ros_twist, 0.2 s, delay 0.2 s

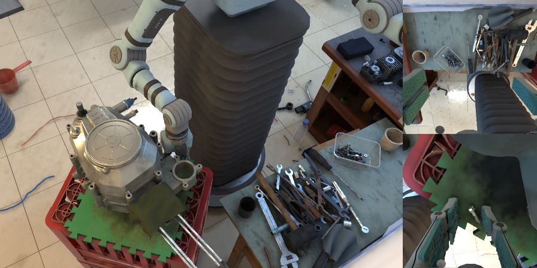R 242 -352 770, 5 -6 -100, -16 -99 5, 37. L 552 212 1028, 0 0 -100, 0 -100 0, 120. Camera 731 -604 1740, -46 32 -83, 51 86 5

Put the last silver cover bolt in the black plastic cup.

right_twist: {linear: {x: 0.000, y: 0.000, z: -0.006}, angular: {x: -0.07, y: 0.07, z: 0.49}}
right_gripper: {position: 0.024}
left_twist: {linear: {x: 0.000, y: 0.000, z: 0.000}, angular: {x: 0.00, y: 0.00, z: 0.00}}
left_gripper: {position: 0.120}
